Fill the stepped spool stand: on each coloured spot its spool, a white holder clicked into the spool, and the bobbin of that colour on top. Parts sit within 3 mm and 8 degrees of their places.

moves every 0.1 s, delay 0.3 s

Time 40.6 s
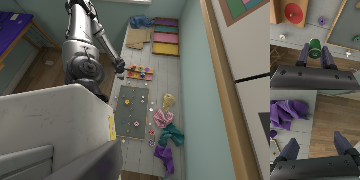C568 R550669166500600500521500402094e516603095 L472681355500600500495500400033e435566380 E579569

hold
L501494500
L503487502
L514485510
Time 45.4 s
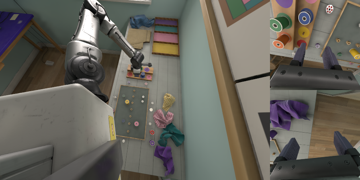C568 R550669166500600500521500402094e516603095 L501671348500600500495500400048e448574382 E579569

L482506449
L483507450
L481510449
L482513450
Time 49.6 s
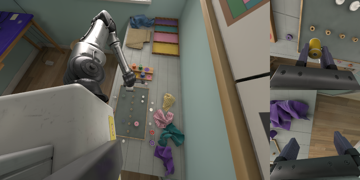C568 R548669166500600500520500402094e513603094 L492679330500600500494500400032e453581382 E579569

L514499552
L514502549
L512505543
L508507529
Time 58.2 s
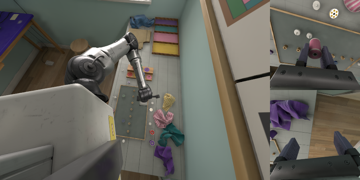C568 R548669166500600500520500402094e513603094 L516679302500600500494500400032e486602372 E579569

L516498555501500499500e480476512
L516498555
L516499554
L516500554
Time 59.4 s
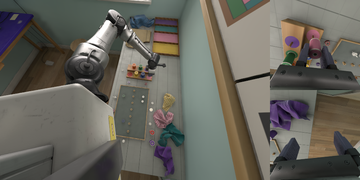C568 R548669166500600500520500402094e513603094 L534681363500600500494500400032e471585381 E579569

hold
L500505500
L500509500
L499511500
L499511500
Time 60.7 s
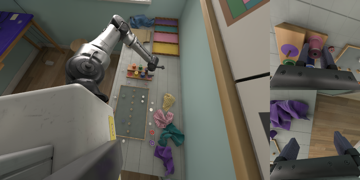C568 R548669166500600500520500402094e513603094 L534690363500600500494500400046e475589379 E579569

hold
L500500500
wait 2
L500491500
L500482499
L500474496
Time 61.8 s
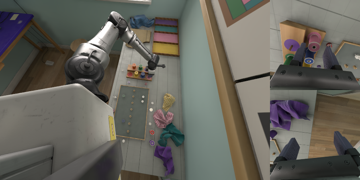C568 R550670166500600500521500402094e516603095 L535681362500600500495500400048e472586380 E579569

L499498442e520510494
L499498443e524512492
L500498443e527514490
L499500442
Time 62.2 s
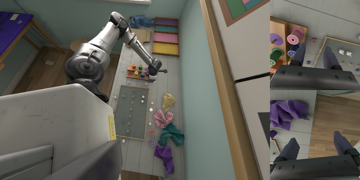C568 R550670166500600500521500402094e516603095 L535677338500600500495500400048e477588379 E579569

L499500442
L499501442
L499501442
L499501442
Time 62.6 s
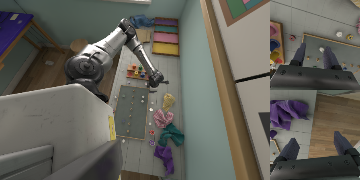C568 R548669166500600500520500402094e513603094 L533677316500600500494500400048e488595374 E579569

L499501442e536524469
L499503442e537523465
L500504442
L499504443
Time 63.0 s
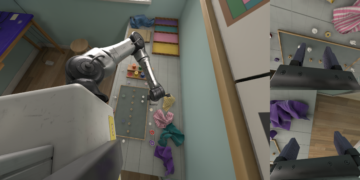C568 R548669166500600500520500402094e513603094 L533677291500600500494500400048e502606363 E579569

L499505443
L499506443
L499508443e523520449
L499510446
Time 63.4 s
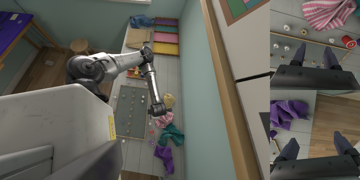C568 R548669166500600500520500402094e513603094 L533679267500600500494500400048e515616345 E579569

L499513452
L499513467500500500500
L500512483
L501507494
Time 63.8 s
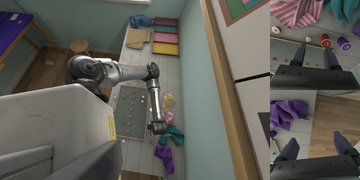C568 R550669166500600500521500402094e516603095 L534684245500600500495500400048e524625325 E579569

hold
hold
hold
L500507501
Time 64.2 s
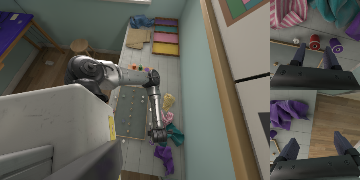C568 R550669166500600500521500402094e516603095 L534687240500600500495500400048e524627320 E579569

L500513501
L499516501
L499515501500500500477
L500512500
L500508500
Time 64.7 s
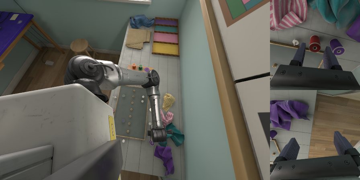C568 R550669166500600500521500402094e516603095 L534690240500600500495500400048e523629320 E579569

hold
L500501500
hold
hold
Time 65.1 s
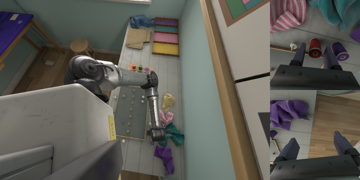C568 R550669166500600500521500402094e516603095 L534695240500600500495500400044e522630319 E579569

hold
hold
L500490500500500500490e506494502
L500480502
L498475510
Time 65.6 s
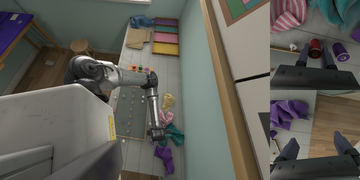C568 R550669166500600500521500402094e516603095 L534695240500600500495500400032e522630319 E579569

L494476518
L492483521
L494490519
L497496511
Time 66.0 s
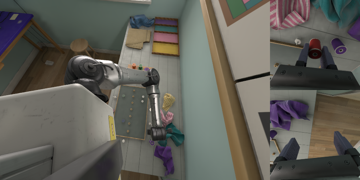C568 R548669166500600500520500402094e513603094 L530684245500600500494500400032e522626324 E579569

hold
hold
L500500499
L499500501
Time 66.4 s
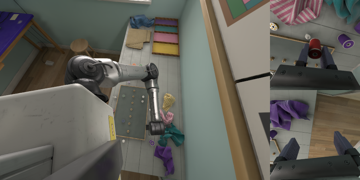C568 R548669166500600500520500402094e513603094 L529683249500600500494500400032e521624329 E579569

L497499507
L494498516
L490497530e489490528
L486497542e482485539
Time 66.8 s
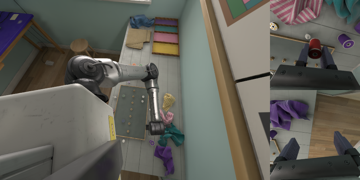C568 R548669166500600500520500402094e513603094 L529683250500600500494500400032e520624330 E579569

L483496549e475483544
L482496551e470482545
L482497550e467480544
L482497550e465477542
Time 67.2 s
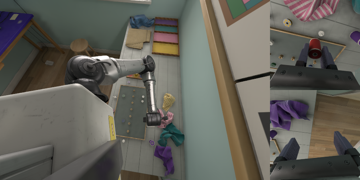C568 R548669166500600500520500402094e513603094 L522681268500600500494500400032e513619345 E579569

L483497551e462474539
L483498552e459472537
L482498551e458471533
L482498551
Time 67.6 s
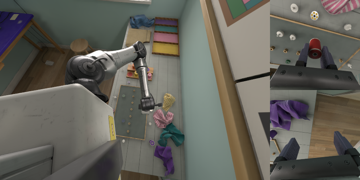C568 R548669166500600500520500402094e513603094 L516680287500600500494500400032e498609363 E579569

L482498551
L482498551
L482498551
L482499551
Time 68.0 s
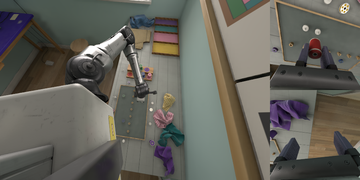C568 R548669166500600500520500402094e513603094 L508679309500600500494500400032e479597376 E579569

L482499551
L482499551
L483499551
L483500551
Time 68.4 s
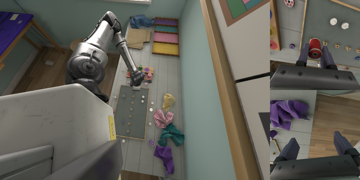C568 R548669166500600500520500402094e513603094 L501678330500600500494500400032e460584382 E579569

L483501551
L482502551
L483503548
L486504542
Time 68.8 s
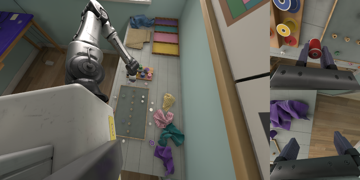C568 R548669166500600500520500402094e513603094 L493678352500600500494500400032e446573382 E579569

L490506530
L494507517
L497505507
hold
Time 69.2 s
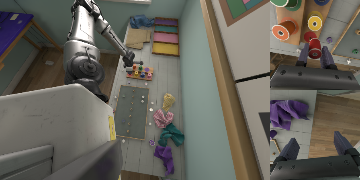C568 R548669166500600500520500402094e513603094 L487680370500600500494500400032e440569381 E579569

hold
hold
L501504499
L501509498
L500511499
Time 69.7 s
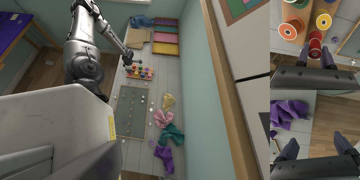C568 R548669166500600500520500402094e513603094 L487681371500600500494500400032e440569382 E579569

L500511500
L500512500
L500513500500500500515
L500511500
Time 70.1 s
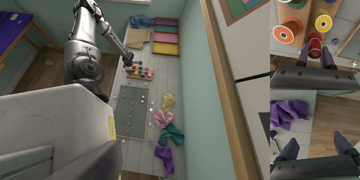C568 R548669166500600500520500402094e513603094 L487686371500600500494500400032e443571382 E579569

L500508500
hold
L500501500
hold
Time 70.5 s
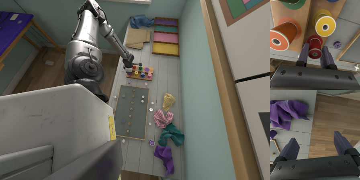C568 R548669166500600500520500402094e513603094 L487690371500600500494500400037e445574382 E579569

hold
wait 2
L500492500
L500483500
L501474498
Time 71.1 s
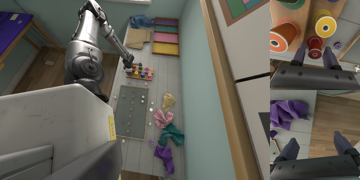C568 R548669166500600500520500402094e513603094 L487690371500600500494500400047e446574382 E579569

L502472492
L507478476
L512488460
L516495449
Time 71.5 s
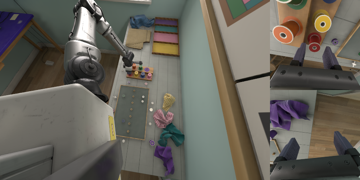C568 R548669166500600500520500402094e513603094 L487680369500600500494500400047e440569382 E579569

L516498446
L516498446
L516498446e534524500
L517499445e540525499
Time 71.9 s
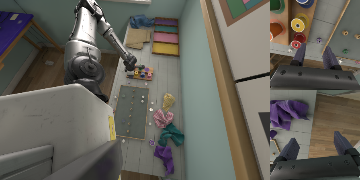C568 R548669166500600500520500402094e513603094 L493677350500600500494500400047e445573382 E579569

L518499446e545527496
L515500446
L515500446
L516500446
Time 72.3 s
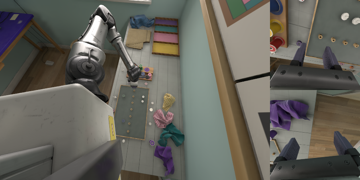C568 R548669166500600500520500402094e513603094 L500677327500600500494500400047e461584382 E579569

L516501446
L516501446
L516501446e550532468
L516501446
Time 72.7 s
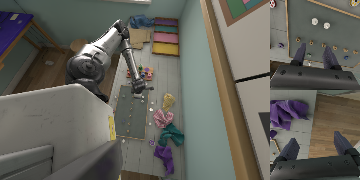C568 R548669166500600500520500402094e513603094 L507677302500600500494500400047e481598375 E579569

L517502446
L516502445
L516502446e538524454
L516503447e535521451
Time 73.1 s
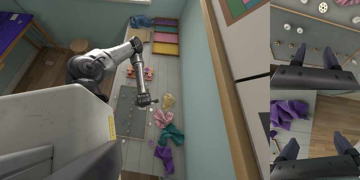C568 R548669166500600500520500402094e513603094 L513677282500600500494500400047e501612360 E579569

L517504447e531519450
L516504446e527518449
L515504446e524515448
L516506446e520513448
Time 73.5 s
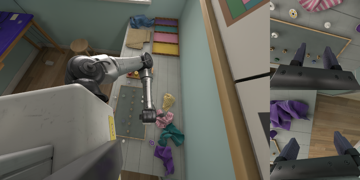C568 R550669166500600500521500402094e516603095 L522679259500600500495500400047e516622340 E579569

L516507447e516511448
L515510450e511509451
L513511456e507507456
L509512470
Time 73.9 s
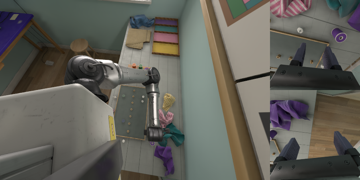C568 R548669166500600500520500402094e513603094 L527681236500600500494500400047e524627317 E579569

L505511484
L502507495
hold
hold
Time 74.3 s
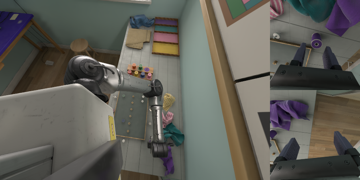C568 R550669166500600500521500402094e516603095 L533686223500600500495500400047e527630304 E579569

hold
L500507501
L500514501
L500516501
L499515501500500500477
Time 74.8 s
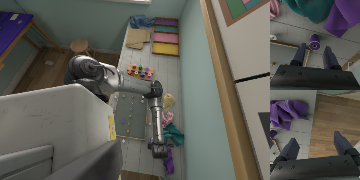C568 R550669166500600500521500402094e516603095 L533687222500600500495500400047e527631303 E579569

L500512500
L500508500
hold
L500501500
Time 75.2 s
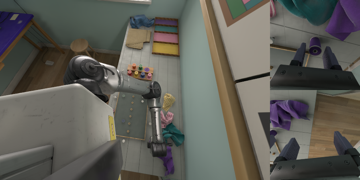C568 R550669166500600500521500402094e516603095 L533694223500600500495500400047e525633302 E579569

hold
hold
hold
hold
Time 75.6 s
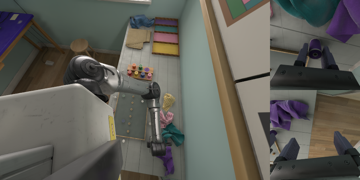C568 R550669166500600500521500402094e516603095 L533695223500600500495500400033e524633302 E579569

L500492500
L500483503
L500476514e508489516
L500476525
L500482526
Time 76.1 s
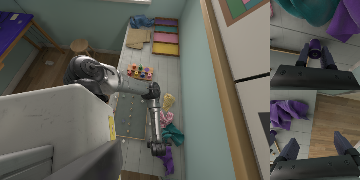C568 R550669166500600500521500402094e516603095 L533693223500600500495500400032e525632303 E579569

L500490520
L499496509
L500498503
hold
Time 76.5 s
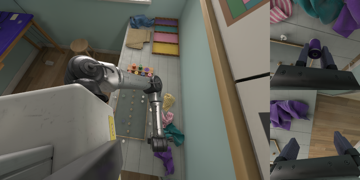C568 R548669166500600500520500402094e513603094 L531684232500600500494500400032e525628313 E579569

hold
L500497507
L500493517
L500491533
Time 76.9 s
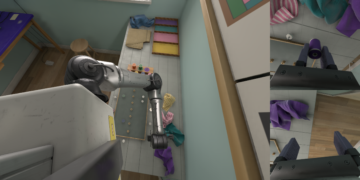C568 R548669166500600500520500402094e513603094 L531683233500600500494500400032e525628314 E579569

L499491546e491485544
L499492554e487481550
L499493556e482480551
L499494556e478479550
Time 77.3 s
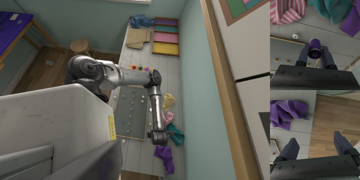C568 R548669166500600500520500402094e513603094 L531680242500600500494500400032e523624326 E579569

L499494556e475477548
L499495557e472476546
L499495557e469475543
L499495556e467474540
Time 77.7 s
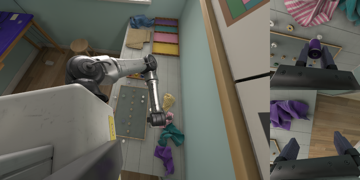C568 R550669166500600500521500402094e516603095 L532678266500600500495500400032e515615348 E579569

L500495556e466473536
L499496556e465473532
L499497556
L500497557
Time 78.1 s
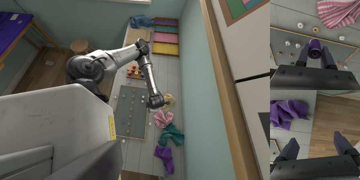C568 R550669166500600500521500402094e516603095 L532675290500600500495500400032e501604365 E579569

L499497557
L499497557
L500497556
L500497557
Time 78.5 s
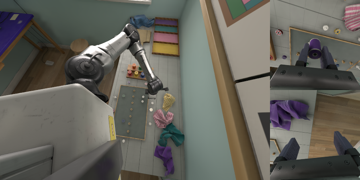C568 R550669166500600500521500402094e516603095 L531674314500600500495500400032e485593376 E579569

L499498557
L499499557
L499499557
L499499556
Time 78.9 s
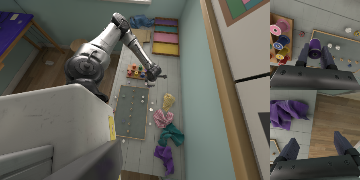C568 R550669166500600500521500402094e516603095 L531673341500600500495500400032e472585381 E579569

L499501556
L499502553e494491502
L500504548e498495501
L500505535
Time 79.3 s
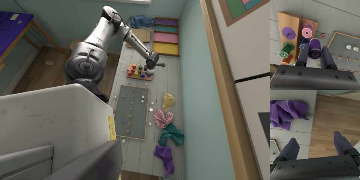C568 R550669166500600500521500402094e516603095 L530672362500600500495500400032e464581382 E579569

L499507520
L500504508
hold
hold
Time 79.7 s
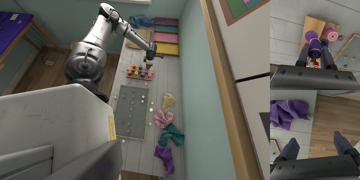C568 R548669166500600500520500402094e513603094 L529674380500600500494500400032e463579382 E579569

hold
L500505500
L499510500
L499512499
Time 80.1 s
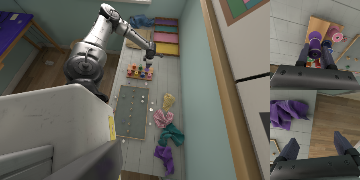C568 R548669166500600500520500402094e513603094 L529675381500600500494500400032e464579382 E579569

L500511499
L500512500
L500513500500500500515
L500511500
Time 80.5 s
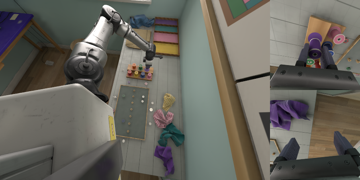C568 R548669166500600500520500402094e513603094 L529680381500600500494500400032e465581382 E579569

L500508500
L500504500
hold
L500500500
